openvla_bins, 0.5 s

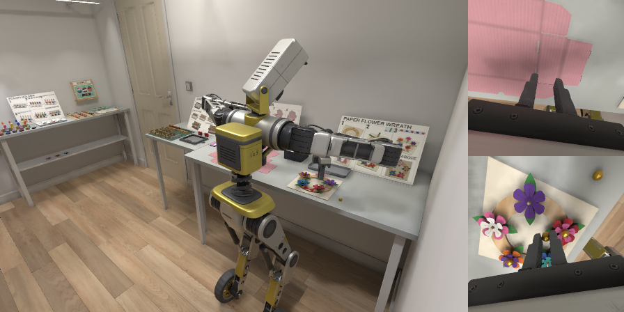R 425 100 1222, 5 91 40, -7 41 -91, 14. L 135 -52 1472, 4 91 41, 72 26 -65, 27. Base. Camera 672, -4 -91 -40

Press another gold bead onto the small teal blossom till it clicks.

70 129 146 128 128 128 18 128 128 128 128 128 128 64 128 128 128
